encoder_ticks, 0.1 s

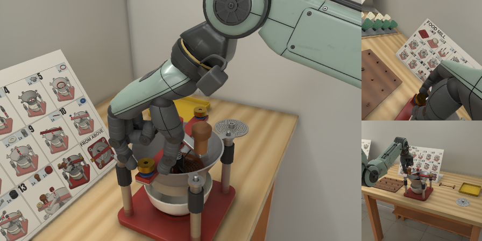R joints -12 17 90 6 -71 -9, 666 171 188, -1 1 -100, 93 36 -1, 18, tips 19 31 148, 20 83 151, 8 53 86, -13 48 79. Torso joints 840. Base. Camera 387 444 482, 53 -68 -50, -80 -61 -2
1907,2241,3068,2118,1245,1951,18,19,31,148,20,83,151,8,53,86,-13,48,79,840,0,0,2048

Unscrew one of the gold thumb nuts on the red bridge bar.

1860,2233,3080,1971,1243,2175,18,19,30,148,20,82,151,8,53,89,-13,48,79,840,0,0,2048
